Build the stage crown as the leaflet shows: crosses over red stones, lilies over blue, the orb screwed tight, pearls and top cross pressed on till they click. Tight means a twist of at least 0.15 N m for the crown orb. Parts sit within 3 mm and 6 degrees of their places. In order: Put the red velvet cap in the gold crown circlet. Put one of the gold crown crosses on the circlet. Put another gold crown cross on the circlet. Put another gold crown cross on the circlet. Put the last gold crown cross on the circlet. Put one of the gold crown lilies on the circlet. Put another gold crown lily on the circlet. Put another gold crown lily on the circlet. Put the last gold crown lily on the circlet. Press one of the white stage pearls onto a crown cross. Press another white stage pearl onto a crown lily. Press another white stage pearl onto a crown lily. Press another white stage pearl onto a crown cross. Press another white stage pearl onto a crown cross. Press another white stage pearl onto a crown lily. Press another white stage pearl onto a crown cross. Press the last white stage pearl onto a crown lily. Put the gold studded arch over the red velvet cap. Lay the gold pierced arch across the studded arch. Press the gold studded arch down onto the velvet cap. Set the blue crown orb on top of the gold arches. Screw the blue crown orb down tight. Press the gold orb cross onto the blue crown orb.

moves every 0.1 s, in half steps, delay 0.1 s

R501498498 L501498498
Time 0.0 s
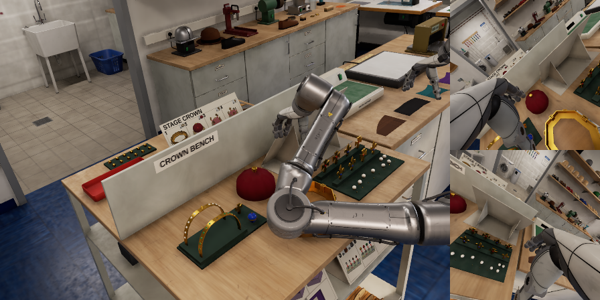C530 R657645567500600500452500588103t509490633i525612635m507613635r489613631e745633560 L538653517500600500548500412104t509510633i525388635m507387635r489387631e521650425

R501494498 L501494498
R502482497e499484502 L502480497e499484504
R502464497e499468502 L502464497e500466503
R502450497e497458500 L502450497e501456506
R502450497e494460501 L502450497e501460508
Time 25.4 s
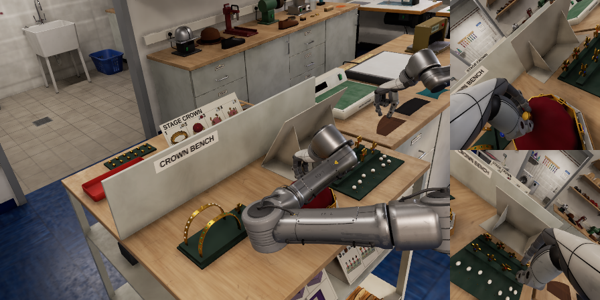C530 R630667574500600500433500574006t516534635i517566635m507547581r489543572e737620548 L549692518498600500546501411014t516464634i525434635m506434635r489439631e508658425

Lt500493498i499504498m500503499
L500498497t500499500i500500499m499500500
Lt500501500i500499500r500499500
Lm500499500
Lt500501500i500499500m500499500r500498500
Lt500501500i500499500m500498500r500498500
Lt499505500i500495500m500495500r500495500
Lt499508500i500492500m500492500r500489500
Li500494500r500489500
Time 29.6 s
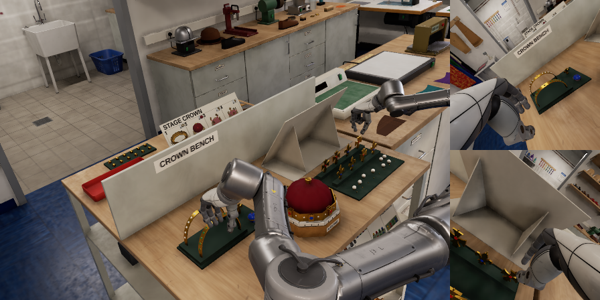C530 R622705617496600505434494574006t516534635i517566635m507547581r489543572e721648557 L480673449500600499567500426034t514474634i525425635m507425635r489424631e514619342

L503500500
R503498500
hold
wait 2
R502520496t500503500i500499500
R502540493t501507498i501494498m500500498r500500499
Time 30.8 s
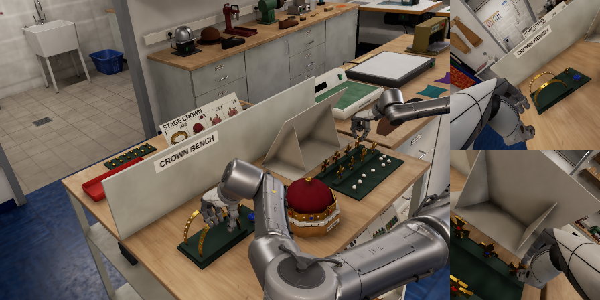C530 R622714617496600505434494574003t516537634i517565635m507547580r489543571e721654556 L480674450500600499567500426034t514474634i525425635m507425635r489424631e514619342

Rt500501500i500499500
Rt501504500i501496500
hold
Rt500504500i500496500
Rt501504500i500496500
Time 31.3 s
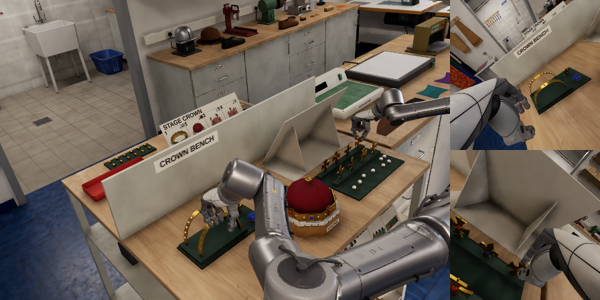C530 R622714617496600505434494574000t517540634i518561635m507547580r489543572e721654556 L480674449500600499567500426034t514474634i525425635m507425635r489424631e514619342

Ri500496500
Rt501504500i501495500
Rt500507498i501492497r500500499
Rt502522490i504477489m500500497r500500497
Rt505536480i508466478
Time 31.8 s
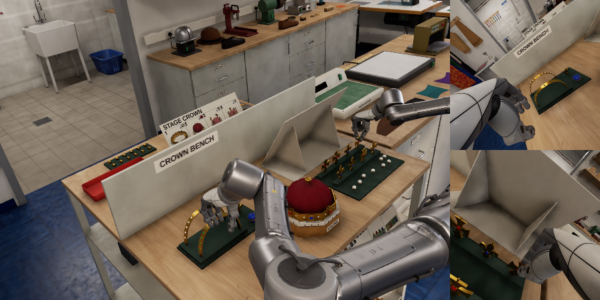C530 R622714617496600505434494574000t517543634i518557636m507547580r489543571e721654556 L480674449500600499567500426034t514474634i525425635m507425635r489424631e514619342

Rt505538478i508463476m500500496r500500497
Rt505537479m500500497r500500497
Rt505537479i508463477m500500497r500500497
Rt505537479m500500497r500500497
Rt505537479m500500497r500501497
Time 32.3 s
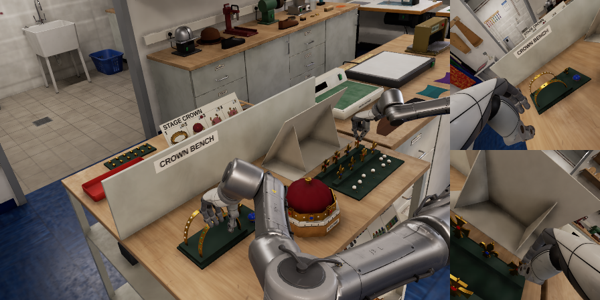C530 R622714617496600505434494574000t518545633i518557635m507547574r489543566e721654556 L480674449500600499567500426034t514474634i525425635m507425635r489424631e514619342

R500494497t504537479m500500497r500501497
R500474497t504536479m500500497r500501497
R500450497t504536479m500500497
R498428494t504536479m500501497r500501498
R490416488t504536479i508462476
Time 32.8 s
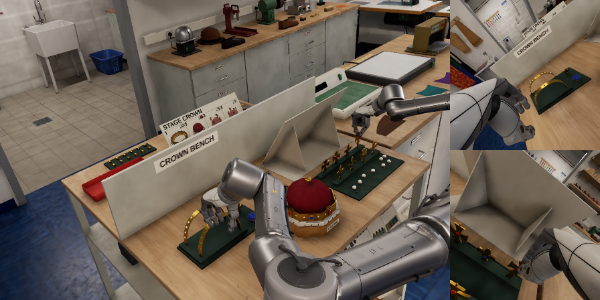C530 R622707617496600505434494575000t518545633i518557635m507548569r489545561e721651557 L480674450500600499567500426034t514474634i525425635m507425635r489424631e514619342

R471422469t504536479r500502499
R451434452t504536479
R434458438t504536480e459500517
R426478432t504536480e447510519
R423490429t504536480e442518518
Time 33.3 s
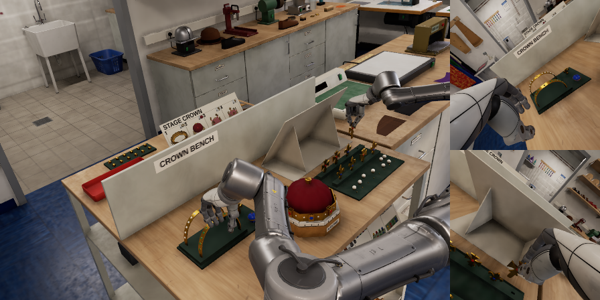C530 R610691605496600505434494575000t518545633i518557635m507549568r489547560e717645559 L480674449500600499567500426034t514474634i525425635m507425635r489424631e514619342

R425492427t504536479
R426492426t504536479
R425490427t504536480
R425492427t504536480
R425494427t504536480
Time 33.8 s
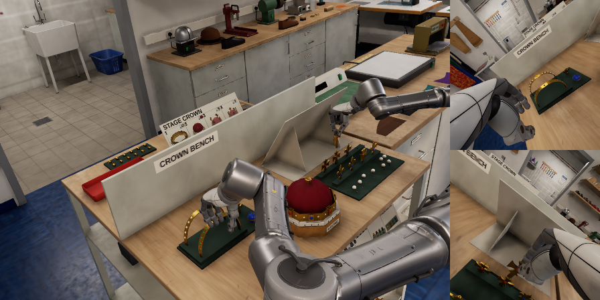C530 R589689586496600505434494575000t518545633i518557635m507549568r489547560e699651563 L480674449500600499567500426034t514474634i525425635m507425635r489424631e514619342

R425492427t504536480
R425490427t504536480e411514500
R426492429501500502500t504536480e411506497
R426492429t504536480
R426492429t504536480
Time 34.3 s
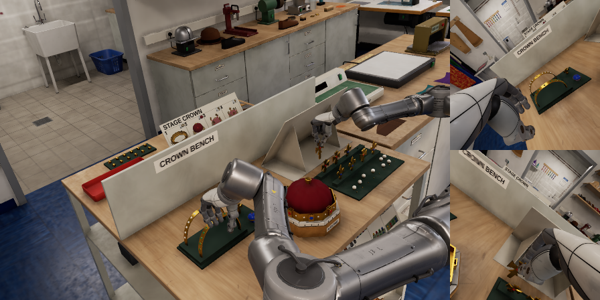C530 R568688566496600505434493575000t518545633i518557635m507549568r489547560e676655564 L480674449500600499567500426034t514474634i525425635m507425635r489424631e514619342

R426492429t504536480
R426492429t504536480
R426492429t504536480e408498473
R428492428t504536480e410494469
R429492429t504536480e413496463
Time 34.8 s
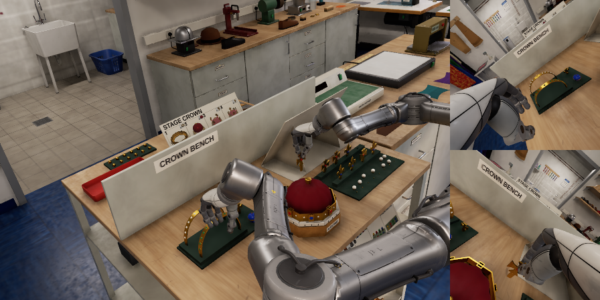C530 R547686546496600505434493575000t518545633i518557635m507549568r489547560e650656558 L480674449500600499567500426034t514474634i525425635m507425635r489424631e514619342

R441504440t504536480e428502465
R454516455500500503500t504536480
R476526478t504536480
R495530497t504536480
R504518505t504536480
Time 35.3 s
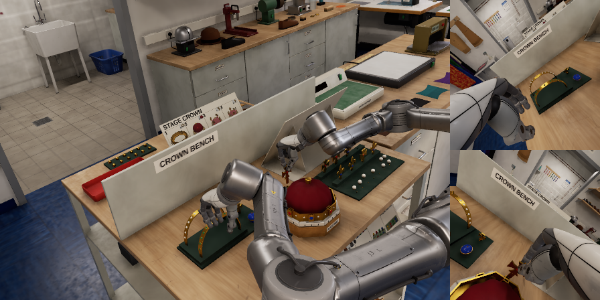C530 R534690534496600505434493575000t518545633i518557635m507549568r489547560e634658550 L480674449500600500567500426034t514474634i525425635m507425635r489424631e514619342

R504504502t504536480
Rt504536480
Rt504536480
Rt504536480
R504502502503500503500t504536480
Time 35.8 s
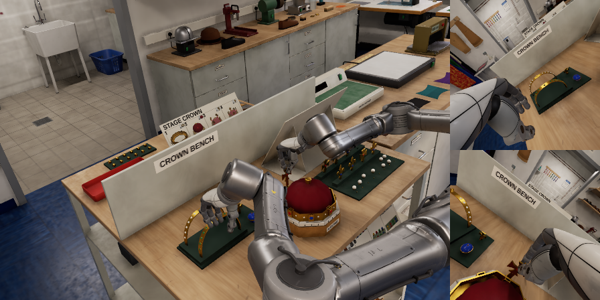C530 R534692534495600505434493575000t518545633i518557635m507549568r489547560e634659549 L480674449500600500567500426034t514474634i525425635m507425635r489424631e514619342

R505506503503502503500t504536480
R505508503t504536480
R503506503t504536480
R503504503t504536480
R503504503t504536480
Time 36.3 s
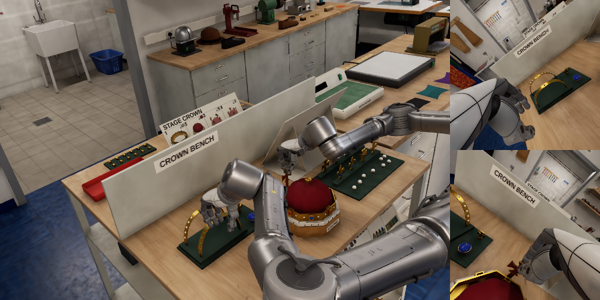C530 R534694535494600506435491575000t518545633i518557635m507549568r489547560e635661549 L480674449500600500567500426034t514474634i525425635m507425635r489424631e514619342

R504506502t504536480
R504508499t504536480
R503508497t504536480
R503506497t504536480
R504506499t504536480
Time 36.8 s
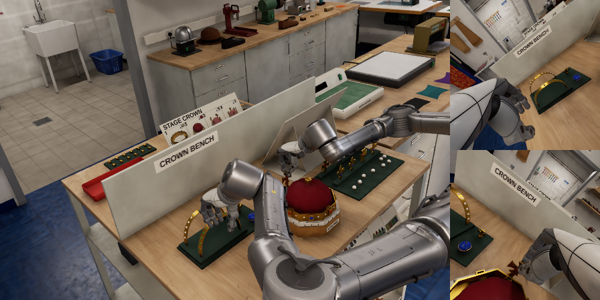C530 R534696535494600506435491575000t518545633i518557635m507549568r489547560e635662549 L480674449500600500567500426034t514474634i525425635m507425635r489424631e514619342

R503508500t504536480
R503508500t504536480
R504508499t504536480
R504508499t504536480
R502508499t504536480
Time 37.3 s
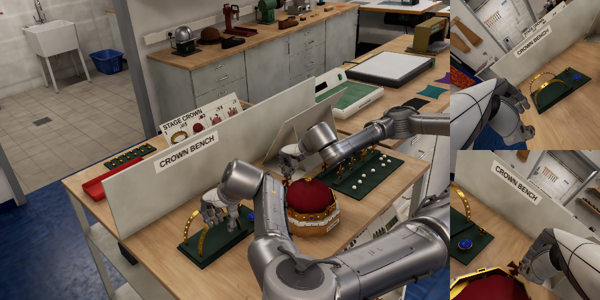C530 R534699536494600506435491575000t518545633i518557635m507549568r489547560e636664549 L480674449500600500567500426034t514474634i525425635m507425635r489424631e514619342

Rt504536480
R504500499t504536480
Rt504536480
Rt504536480
Rt504536480
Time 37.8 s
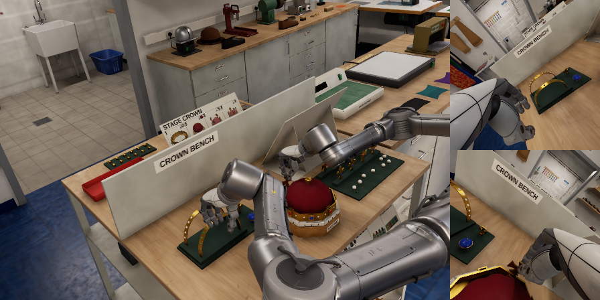C530 R534700535494600506435491575000t518545633i518557635m507549568r489547560e636665549 L480674449500600500567500426034t514474634i525425635m507425635r489424631e514619342

Rt504536480
Rt502519492i504479490
R503496500t500500499i500499500
Rt500499500i500501500
hold
Rt500501500i500501500
Rt500500499
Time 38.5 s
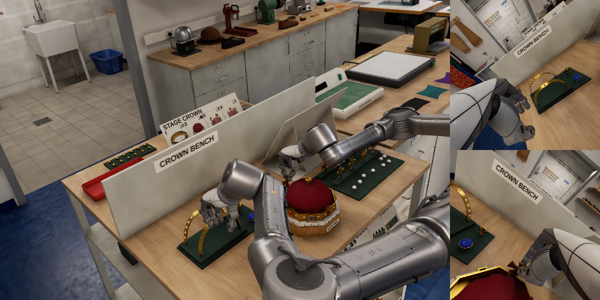C530 R534700535494600506435491575000t517542634i518559635m507549568r489547560e636664549 L480674449500600500567500426034t514474634i525425635m507425635r489424631e514619342

Rt500496499i500505499m500500501
Rt499493500i499507499m500501504r500498505
Rt499494501i499506500m500499507
Ri499502501m500499504r500499506
Rm500498505r500499506
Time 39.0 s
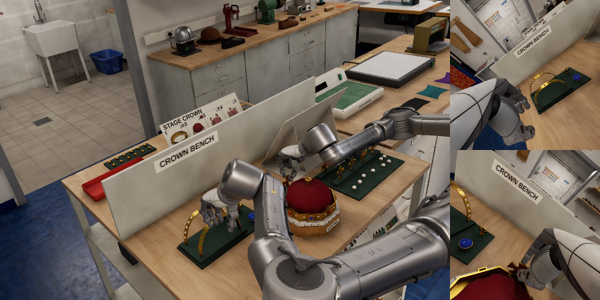C530 R534700535494600506435491575004t516536634i517566635m507549572r489545564e636664549 L480674449500600500567500426034t514474634i525425635m507425635r489424631e514619342

Ri500499500m500498504r500499505
Rm500499504r500499503
hold
Rm500501502r500500501
Rr500500501
hold
